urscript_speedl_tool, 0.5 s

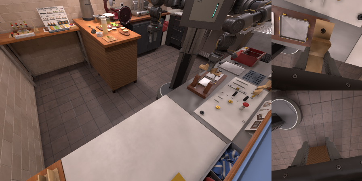R 152 398 1028, 0 100 0, -76 0 -65, 42. L 554 479 703, 1 100 1, -76 1 -65, 35. Base. Camera 1580, 0 71 70, 100 0 0

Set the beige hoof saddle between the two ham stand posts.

speedl(in_tool([0.000, 0.000, 0.000, 0.00, 0.00, 0.00]), a=5) # right
rq_move(159) # right
speedl(in_tool([-0.001, 0.001, 0.048, 0.00, 0.00, 0.00]), a=5) # left
rq_move(195) # left
set_base([0.000, 0.000, 0.000])
